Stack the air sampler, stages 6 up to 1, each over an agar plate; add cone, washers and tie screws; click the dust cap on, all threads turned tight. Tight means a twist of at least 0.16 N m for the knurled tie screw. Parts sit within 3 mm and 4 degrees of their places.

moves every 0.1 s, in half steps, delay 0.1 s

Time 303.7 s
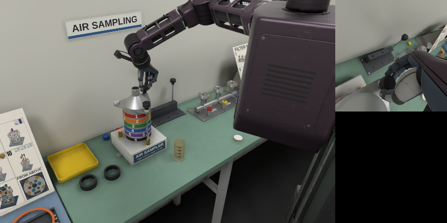C533 R480615474491599486553517583023t512520604i520556605m505557605r491535548l482534544e534539463

R500498500503460497500t501496500i500504500m500504500
R499498498505416496500i500504500e510452502
R499498496506396498500m500503500e526458512
R498498494507392499500r500500501e551488525
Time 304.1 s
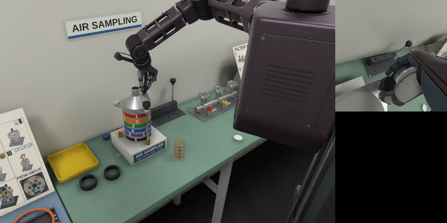C533 R480615474496599487527514595031t512517604i520560605m505561605r491535548l482534544e532534462

R499500493508392501500i500501500l500500501e578528538
R500500497507394502500r500500502l500499503e588542538
R500498497508394503500i500501500
R500496497507394505500r500498503l500500502
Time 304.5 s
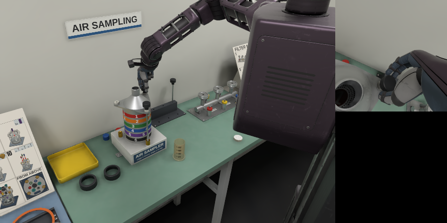C533 R480616474505600492457509590032t512516604i520561605m505562605r491535550l481534546e545535468

R500498494505394506500r500498503e568512518
R499498496504414507500r500499504l501500501
R500498500502452506500l501500501
R500498500l500500501
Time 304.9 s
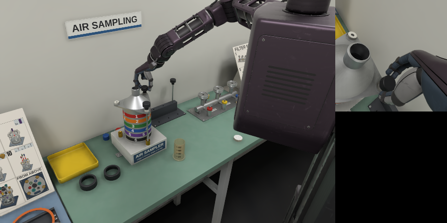C533 R480615473504600499411504546032t512516604i520562605m505562605r491533554l482534548e557538471

R500500497500498500500l500500501
hold
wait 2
R502500496t501505500i500495500m500496500l501499501
hold
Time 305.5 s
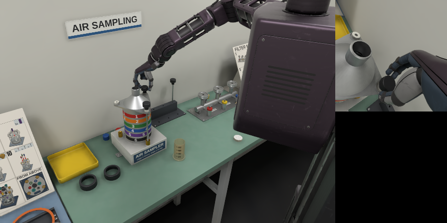C533 R480615474503600499410504543032t512516604i520562605m505562605r491534555l482534549e558538471

Ri500495500m500496500
Rt500499500i500494500m500496500
Rm500496500
Ri500499500m500496500
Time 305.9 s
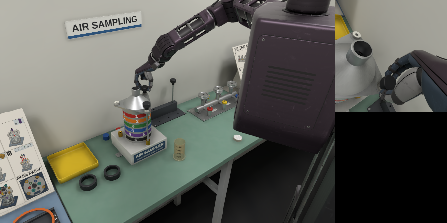C533 R480616473503600499410504543024t513520604i520556606m505557605r491534555l482533550e558538471

Rt501510498i499495498m500497499
Rt502521494i498490496m500493496r500500498l500500498
R502498496500504500500t502523493i498488496m500491496
R500498497499538498500t502520495i498489497r500500497l501500498
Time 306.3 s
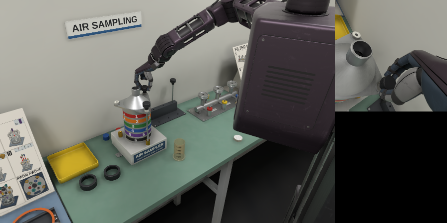C533 R480616473503600499410504543021t513521604i520554605m505555604r491534554l482533549e558538471

R502498499499576498500l501501498
R502498499500602500500r500500498
R502500499501606502500t502521493i499488496m499490496r500500498l500500498e443516486
R502498499503588500500t503523491i498486495m499489495r500500498l500500498
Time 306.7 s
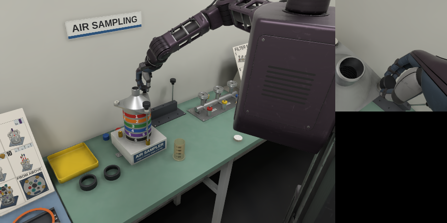C533 R480616473503600496443505582020t512521604i520554605m505555605r491534552l483534547e554541470

R502498499502562499500t504526490i498485495m499488495r500500498
R502498499500546500500t504527489i497485494m500487494r500500498l500500498e467496489
R503498497500542500500r500501498l500501498e463486487
R503498497502540499500e457482484
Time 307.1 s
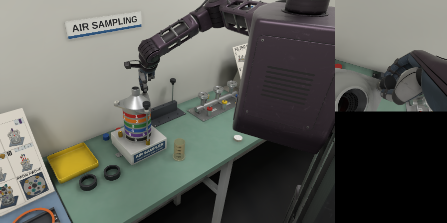C533 R480616474501600496482504598020t510522604i520554605m505555605r492533549l482534544e545542468

R503498497502540499500e460482484
R503498497500542500500t508527489i498486495r500501499l500501499e463484484
R503498497500542500500e464488483
R503498497500542500500
